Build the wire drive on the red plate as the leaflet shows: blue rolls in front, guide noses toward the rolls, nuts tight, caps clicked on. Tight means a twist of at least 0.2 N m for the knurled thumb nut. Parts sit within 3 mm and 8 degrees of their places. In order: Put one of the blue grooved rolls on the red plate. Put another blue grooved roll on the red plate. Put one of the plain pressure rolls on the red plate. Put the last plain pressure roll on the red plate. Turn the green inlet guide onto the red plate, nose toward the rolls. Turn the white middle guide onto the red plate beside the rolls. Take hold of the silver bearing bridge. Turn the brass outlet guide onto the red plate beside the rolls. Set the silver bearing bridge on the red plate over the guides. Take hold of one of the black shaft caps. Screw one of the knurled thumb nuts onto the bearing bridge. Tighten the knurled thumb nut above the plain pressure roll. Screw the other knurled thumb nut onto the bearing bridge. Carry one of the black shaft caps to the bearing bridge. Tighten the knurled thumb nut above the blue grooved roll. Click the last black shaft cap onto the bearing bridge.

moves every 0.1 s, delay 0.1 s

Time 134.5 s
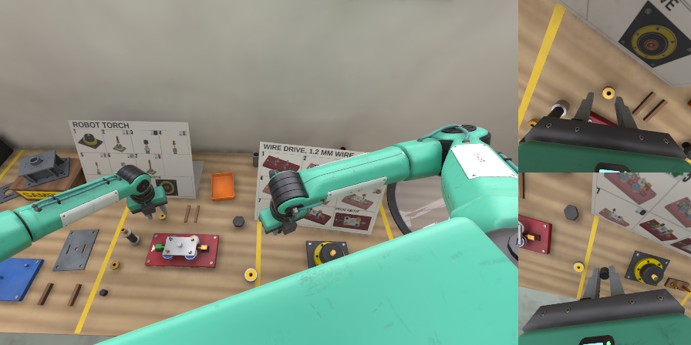C553 R514658318497600504591501541017e606592333 L411692348500600500593500537041e371596273 E482553

L503505502
L505512504
L505515503
L502513501
L500510499
L500507499
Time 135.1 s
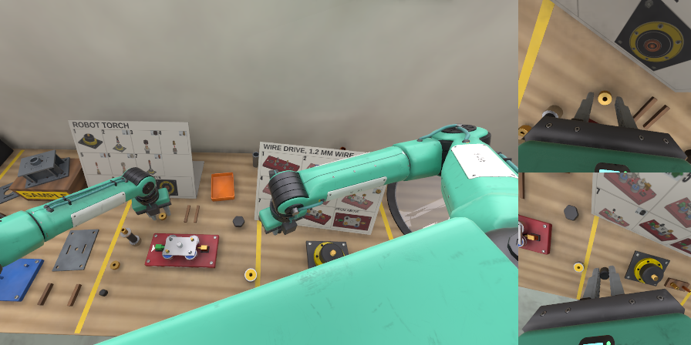C553 R514658318497600504591501541017e606592333 L412698349500600500593500537041e375600275 E482553

L500503499
hold
L500499499
L500499499500500500460
hold
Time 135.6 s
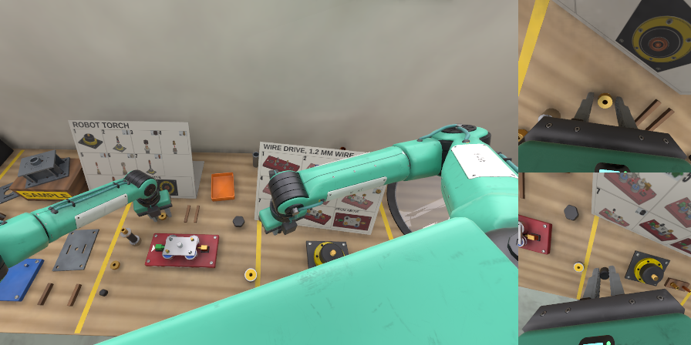C553 R514658318497600504591501541017e606592333 L412699349500600500593500537041e375600275 E482553

hold
hold
hold
hold
L501487499500499500500
L501474499500496500500
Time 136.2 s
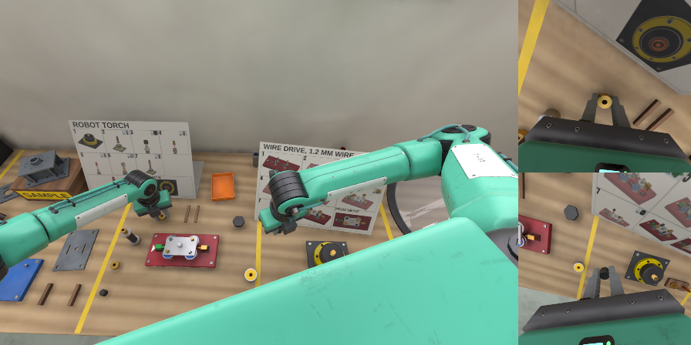C553 R514658318497600504591501541017e606592333 L412698349500600500593500538025e375600275 E482553

L504461497501486500500e487483498
L509456492501475500500e486483496
L518458485500469500500e488487494
L527466478500468500500e492495494
L535479472500468500500e497503494
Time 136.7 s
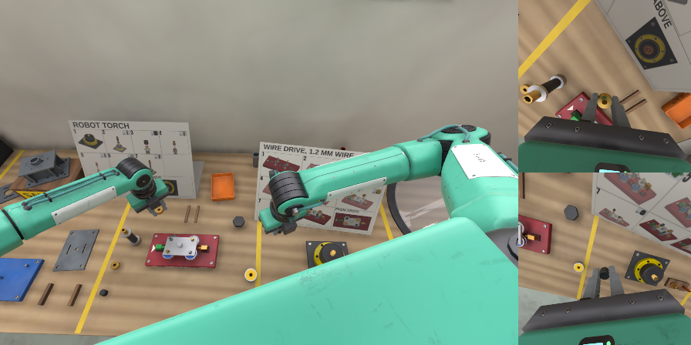C553 R514658318497600504591501541017e606592333 L419678344499600501569500573025e368593272 E482553

L538490469500468500500e501510494
L540497467500468500500e506515496
L541500467500468500500e508517497
L538502470501470500500
L534504473501473500500
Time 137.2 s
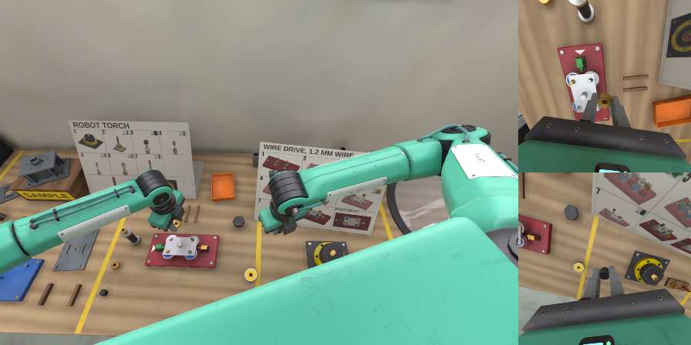C553 R514658318497600504591501541017e606592333 L439676328499600501518499598025e370600269 E482553

L523508480500480499500
L514511488500487499500
L506508495500494500500
L502503498500498500500
hold
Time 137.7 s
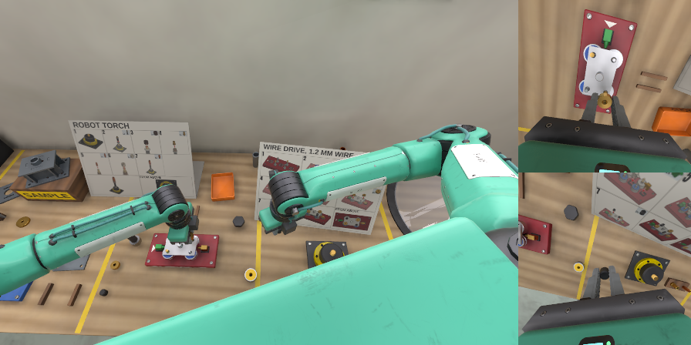C553 R514658318497600504591501541017e606592333 L446680323500600500497500600025e373606267 E482553

hold
hold
L501503500
L502506501
L502506500
L501503499
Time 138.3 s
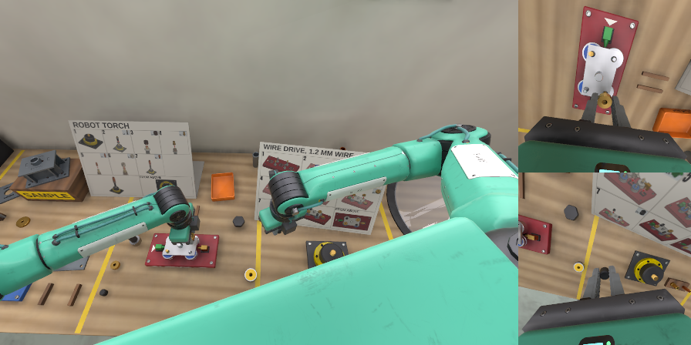C553 R514658318497600504591501541017e606592333 L447682323500600500497500600025e374607268 E482553

hold
L500500499
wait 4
L500500499
L499502499
L498504499
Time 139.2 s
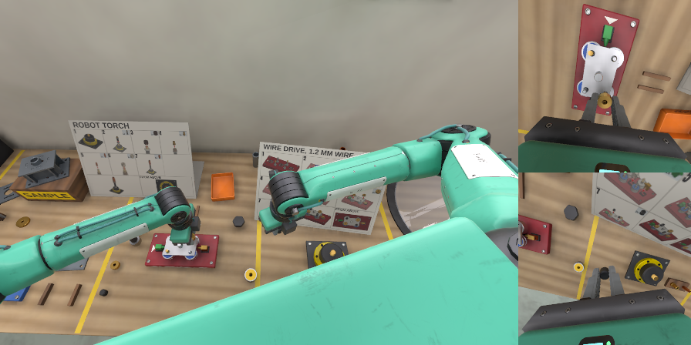C553 R514658318497600504591501541017e606592333 L447683323500600500497500600025e374608267 E482553

L499505499
L500506499e502500503
L500506499
L500505499
hold
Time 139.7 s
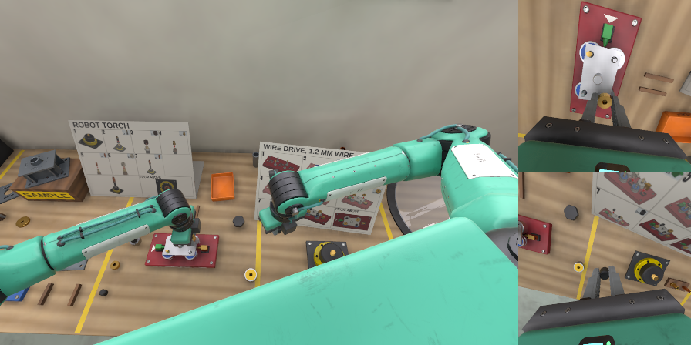C553 R514658318497600504591501541017e606592333 L446686323500600500497500600025e375608268 E482553

hold
L500503499
hold
L500503499500504500500
L500503499500522500500
L500503499500541500500e499488511
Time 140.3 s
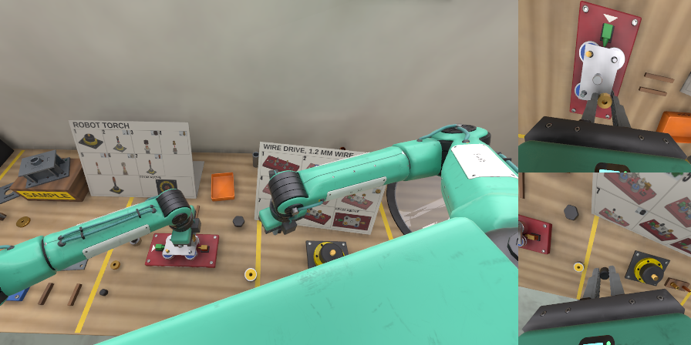C553 R514658318497600504591501541017e606592334 L446686323500600500503500600025e374607269 E482553

L500503499499551500500
L500503499499555500500
L500503499499555500500e500484513
L500503499499555500500
L500503499499555500500e501483514
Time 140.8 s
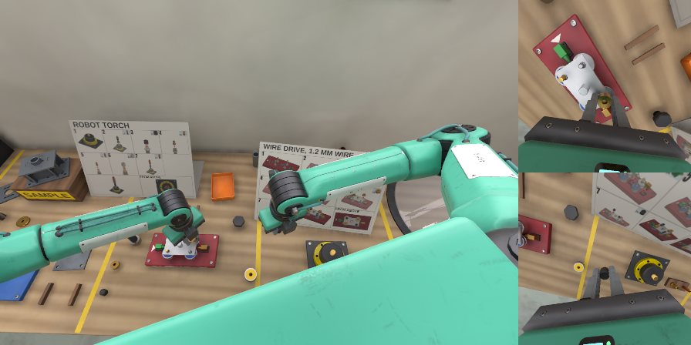C553 R514658318497600505591501541017e606592334 L446686324500600501581500558025e373599275 E482553

L500503499499554500500
L500503499499554500500e503484514
L500503499499555500500
L500503499500555500500
L500503499500554500500e505485513
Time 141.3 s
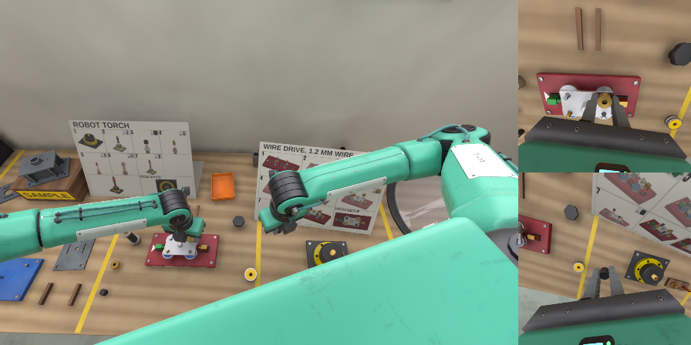C553 R514658318497600504591501541017e606592334 L446686323500600500594500465025e374590281 E482553

L500503499500554500500
L500503499499555500500
L500503499499555500500e507485513
L500503499500554500500
L500503499500555500500
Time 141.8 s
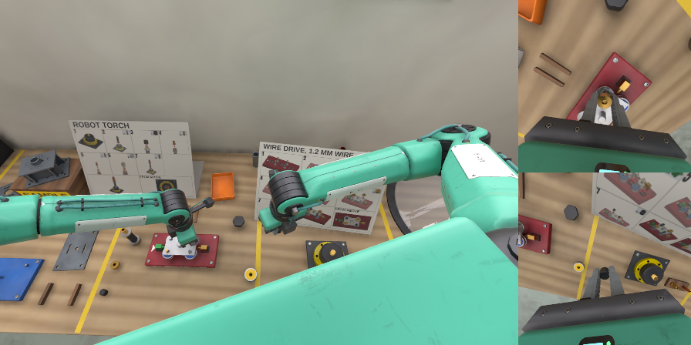C553 R514658318497600504591501541017e606592334 L446686323500600500524500403025e376581288 E482553

L499503499500555500500e508485512
L499503499500554500500
L499503499499554501500e506494507
L499503499499555500500e502499502
L499502499500555500500e503500502
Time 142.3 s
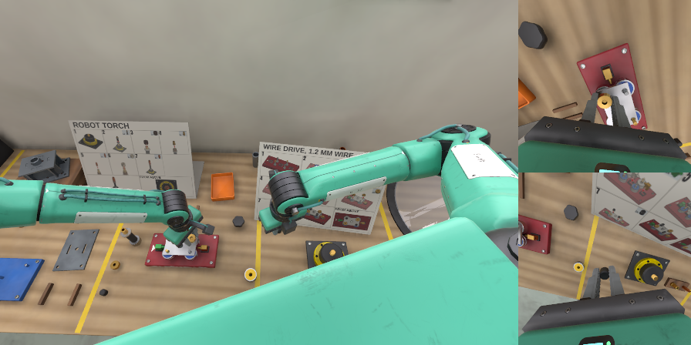C553 R514658318497600504591501541017e606592333 L446686323500600500433500426025e379576291 E482553

L499502499500554500500e501503500
L499502499500554500500e501503500
L499502499500554500500e501506499
L499502499499555500500
L499502499499555500500
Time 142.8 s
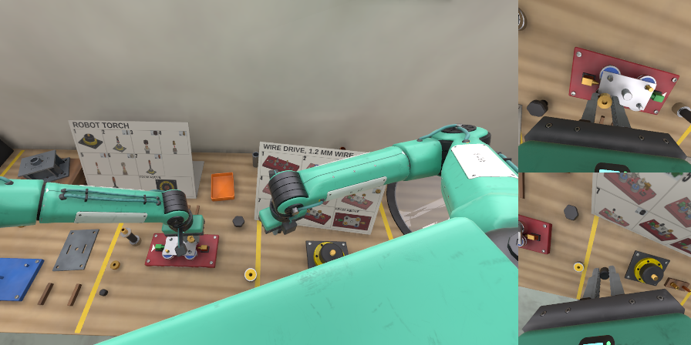C553 R514658318497600504591501541017e606592333 L446687323500600501401500514025e379575292 E482553

L499502499499551500500
L499502499500533500500
hold
L499502499500503500500
hold
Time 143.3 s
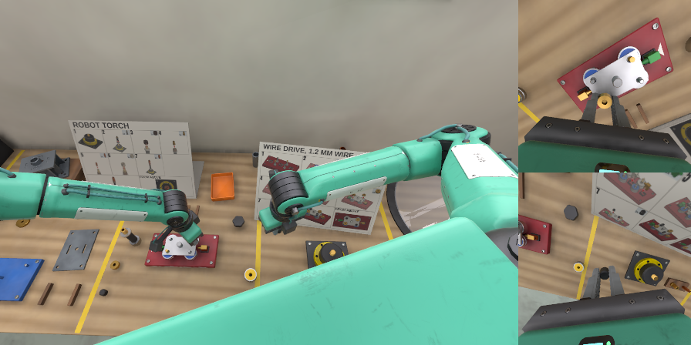C553 R514658318497600504591501541017e606592333 L446687323500600500425500566025e381572294 E482553

hold
L499502499500500500510
L499502499500500500508
hold
hold
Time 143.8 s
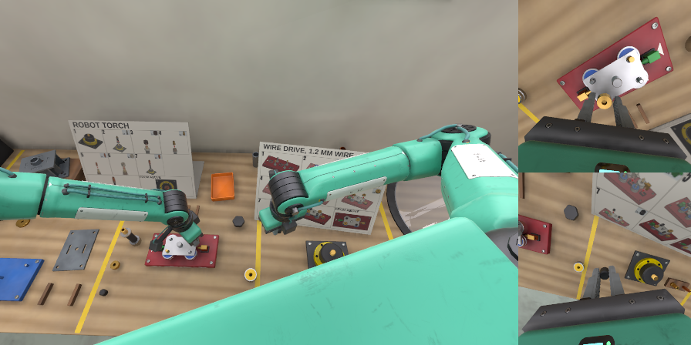C553 R514658318497600504591501541017e606592333 L446687323500600500425500567033e381572294 E482553

L500499498500496500500
L500499498500478500500
L500499499501458500500
L500500499501447501500e494514491
L500499499501444500500
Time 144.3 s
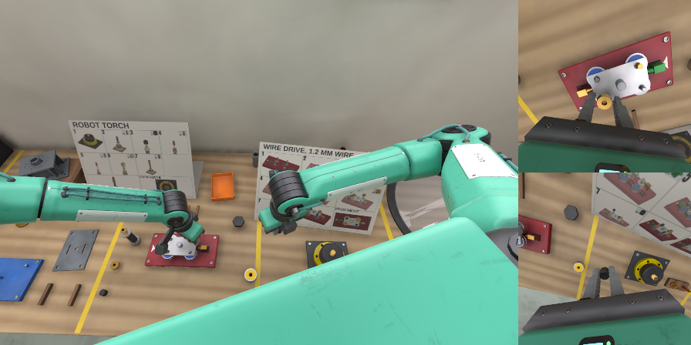C553 R514658318497600504591501541017e606592333 L446687323500600501405500532033e379576291 E482553

L500499499501444500500
L500500498501444500500
L500500498500445500500e496515491
L500499499500445500500
L500499500501445500500
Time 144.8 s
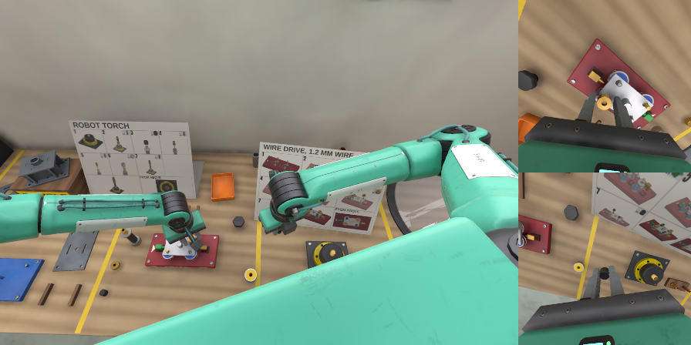C553 R514658318497600504591501541017e606592333 L446687323500600500423500437033e376584285 E482553

L500499499501444501500
L500499498501445500500e498516490
L501499498501445500500
L500499499501445500500
L500500499500444500500
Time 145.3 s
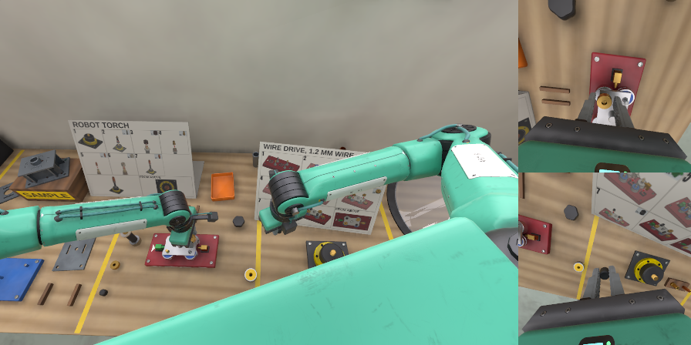C553 R514658318497600504591501541017e606592333 L447687323500600501512501401033e374593279 E482553

L500500499501444500500e500516489
L500499499501445500500
L500499499501445500500
L500500499500445500500e502517488
L500499499501445500500
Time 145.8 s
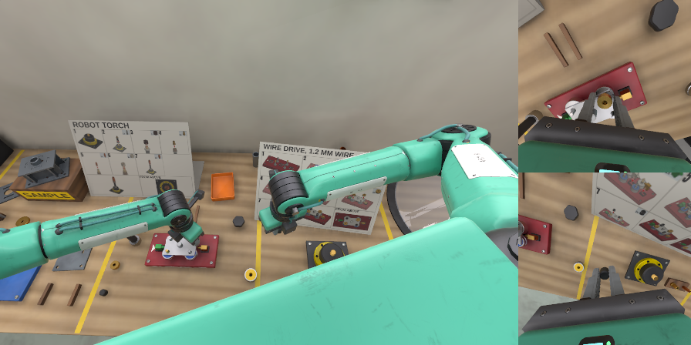C553 R514658318497600504591501541017e606592333 L446687323500600500591500458033e374602272 E482553

L500499499501445500500
L500500498501444500500e504517488
L500499499501444500500
L501499500501444500500
L501499499501445500500e507518488
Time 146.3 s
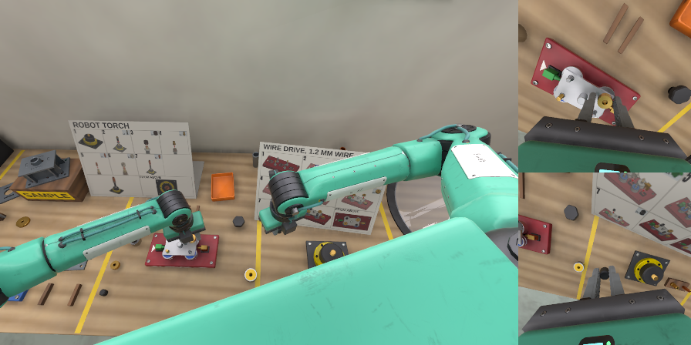C553 R514658318497600504591501541017e606592333 L446687323500600500584500554033e376612265 E482553

L500499499501445500500
L500499499501449500500
L500500499500467500500
L500499499500487500500
hold
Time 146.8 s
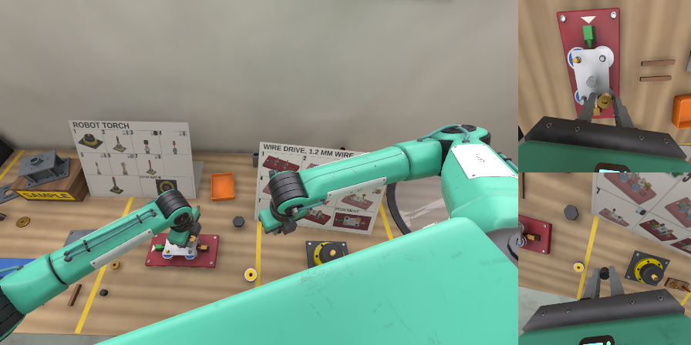C553 R514658318497600504591501541017e606592333 L446687323500600500521500598033e379619260 E482553

L500499499501500500467
hold
hold
hold
L501499499500504500500e499496505
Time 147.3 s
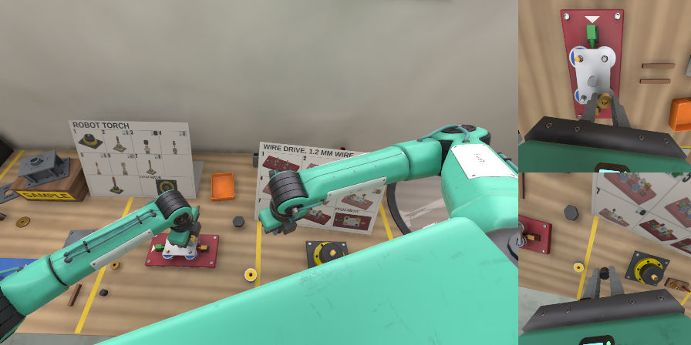C553 R514658318497600504591501541017e606592333 L446687323500600501520499598025e378619259 E482553

L501499499500523500500e496490510
L500499499499543500500
L500500499499553500500
L500500499499555500500e495481515
L500500499499556500500
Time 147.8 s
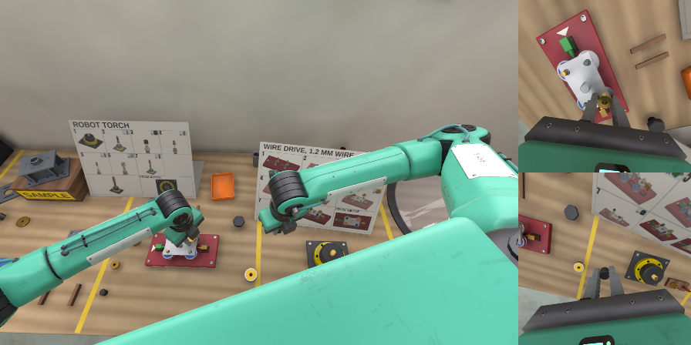C553 R514658318497600504591501541017e606592333 L446687323500600501572499569025e376611265 E482553

L500500499499556500500
L500500499499556501500e497482516
L500500499499555501500
L500500499499555500500
L500500499499556500500e500482514
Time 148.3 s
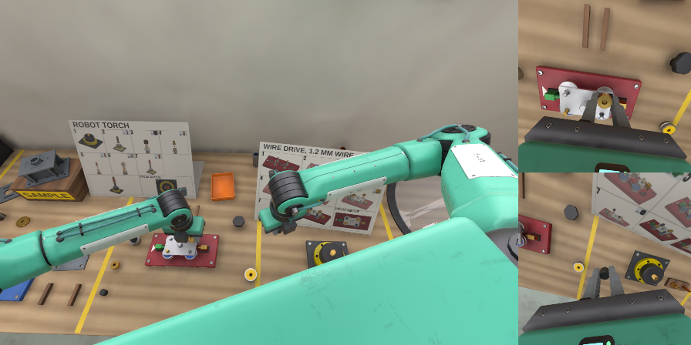C553 R514658318497600504591501541017e606592333 L446687323500600500597500475025e374602272 E482553

L500500499500556500500
L500500499500555500500
L500500499499555501500e502483515
L500500499499556501500
L500500499499556500500
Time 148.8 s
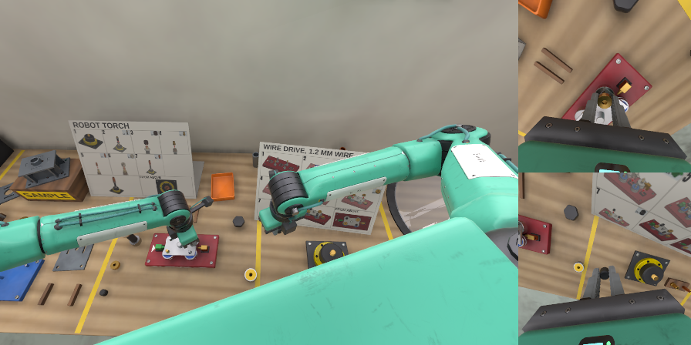C553 R514658318497600504591501541017e606592333 L446687323500600501531501405025e374593279 E482553

L500500499499555500500e504483513
L500500499499555500500
L500499499499555500500
L500499499499556500500
L500499499499556500500e507483514
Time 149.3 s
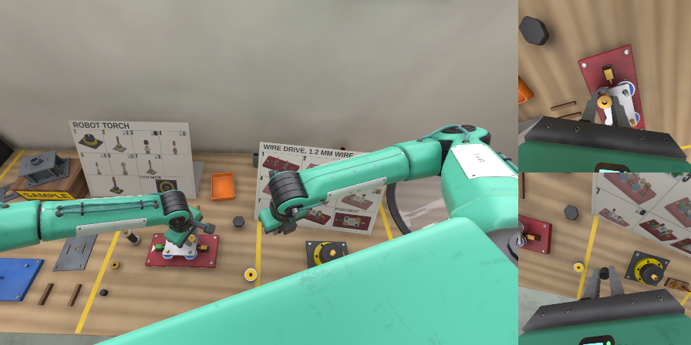C553 R514659318497600504591501541017e606592333 L446687323500600501436501423025e375585285 E482553

L499499499499556500500
L499499499499555501500
L499499499500555501500
L499499499500555500500e509483513
L499499499499556500500
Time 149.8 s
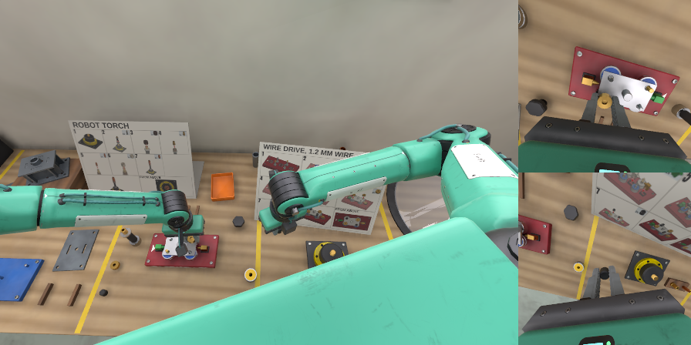C553 R514658318497600504591501541017e606592333 L446687323500600501401500513025e379576291 E482553

L499499499499552501500
L499499499500533501500
L499499499500513500500
hold
hold
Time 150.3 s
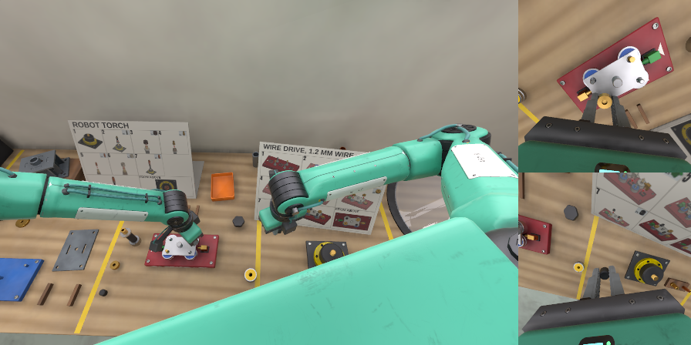C553 R514658318497600504591501541017e606592333 L447687323500600500426500567025e381572294 E482553

L499499499500499500510
L499499499500499500508
hold
hold
L500499499500496500500
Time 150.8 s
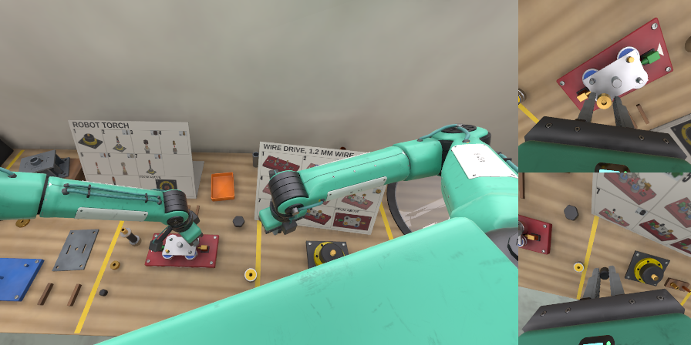C553 R514658318497600504591501541017e606592333 L446687323500600500425500566033e381572294 E482553

L500499499501478500500
L500500499501458500500
L500500498501447500500e494514491
L500499498501444500500
L500499499501444500500
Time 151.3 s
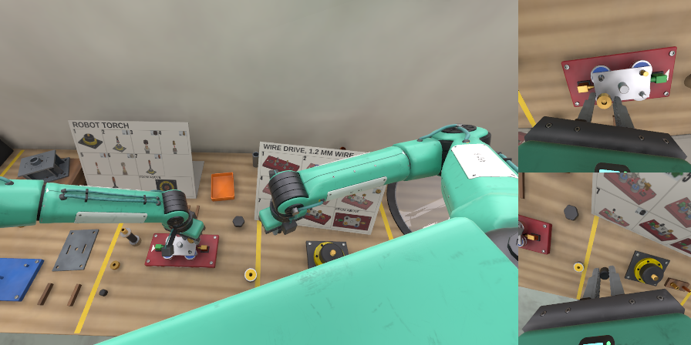C553 R514658318497600504591501541017e606592333 L446687323500600501401500512033e378577290 E482553

L500500499500444500500
L500500499500445500500e496515491
L500500499501445500500
L501499499501445501500
L500499498501444500500
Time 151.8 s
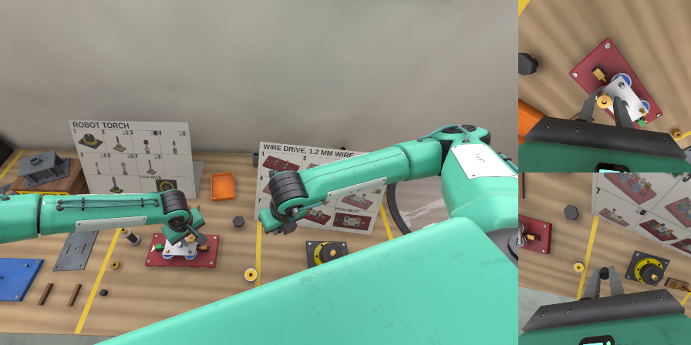C553 R514658318497600504591501541017e606592333 L446687323500600500437500422033e375586284 E482553

L500499499501445500500e497516489
L500500499501444500500
L500500499500445500500
L500500498500445500500e499516489
L500499499501445500500
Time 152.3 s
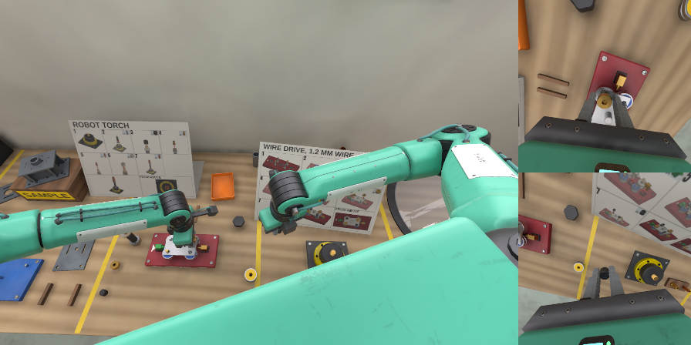C553 R514658318497600504591501541017e606592333 L446687323500600500532500405033e373595277 E482553

L501499499501445500500
L500500499501444500500
L500500499501444500500e502516489
L500499499501445500500
L500499499500445500500
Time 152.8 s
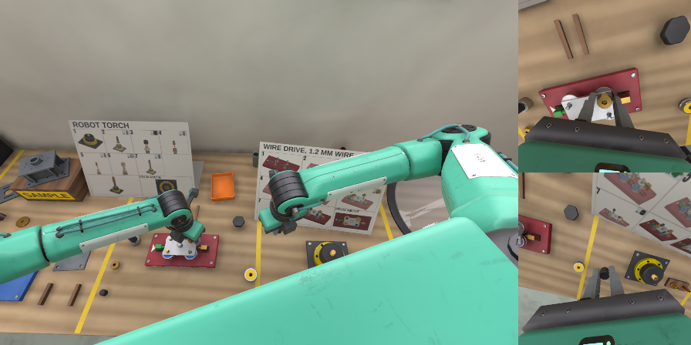C553 R514658318497600504591501541017e606592333 L446687323500600501597500476033e374604271 E482553

L500500499500444500500e505518488
L500500499501445500500
L501499499501445500500
L500499499501445500500e506517488
L500499499501445501500
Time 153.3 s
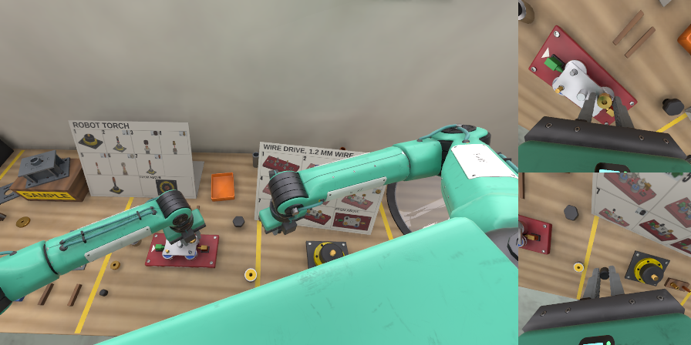C553 R514658318497600504591501541017e606592333 L446687323500600500572500570033e376613264 E482553

L500499499501448501500
L501500499501466500500
hold
hold
L500499499500500500467
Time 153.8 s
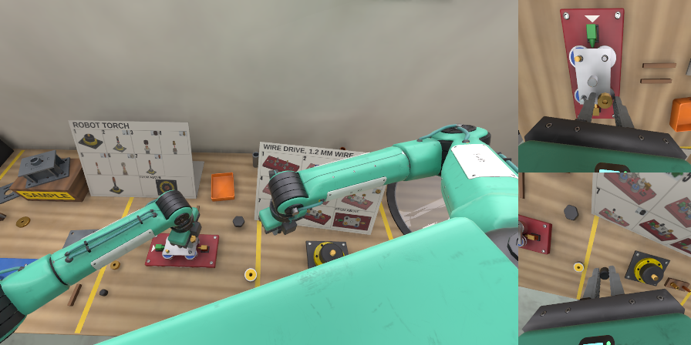C553 R514658318497600504591501541017e606592333 L446687323500600500520500598033e379619260 E482553

hold
L500499499
hold
L500499499500504500500
L500499499500523500500e496490509
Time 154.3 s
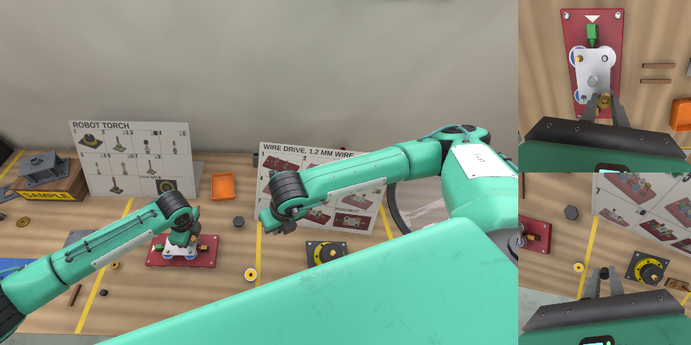C553 R514658318497600504591501541017e606592333 L446687323500600500520500598025e379618260 E482553

L500499499500543500500
L500499499499553500500
L500499499499555500500e494481516
L500499499499555500500
L500499499499555500500
